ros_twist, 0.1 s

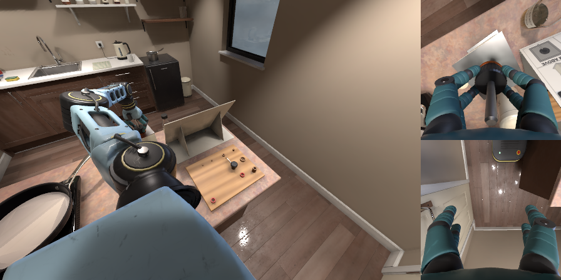R 485 -240 1285, 0 0 -100, 0 100 0, 112, tips 19 -66 131, 19 66 131, -19 66 131, -19 -66 131. L 78 781 1079, 0 0 -100, 91 -41 0, 33, tips 19 24 130, 19 -25 131, -19 -24 131, -19 24 131. Base. Head 58 45. Camera 95 71 1581, 38 60 -71, 85 -53 0

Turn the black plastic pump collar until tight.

right_twist: {linear: {x: 0.000, y: 0.000, z: 0.000}, angular: {x: 0.00, y: 0.00, z: 0.00}}
right_gripper: {position: 0.112}
right_thumb: {thumb_x: 0.000, thumb_y: 0.000, thumb_z: 0.000}
right_index: {index_x: 0.000, index_y: 0.000, index_z: 0.000}
right_middle: {middle_x: 0.000, middle_y: 0.000, middle_z: 0.000}
right_ring: {ring_x: 0.000, ring_y: 0.000, ring_z: 0.000}
left_twist: {linear: {x: 0.000, y: 0.000, z: 0.000}, angular: {x: -0.03, y: -0.01, z: -0.73}}
left_gripper: {position: 0.018}
left_thumb: {thumb_x: 0.000, thumb_y: 0.000, thumb_z: 0.000}
left_index: {index_x: 0.000, index_y: 0.000, index_z: 0.000}
left_middle: {middle_x: 0.000, middle_y: 0.000, middle_z: 0.000}
left_ring: {ring_x: 0.000, ring_y: 0.000, ring_z: 0.000}
cmd_vel: {linear: {x: 0.000, y: 0.000}, angular: {z: 0.00}}
head: {pan: 0.00, tilt: 0.00}
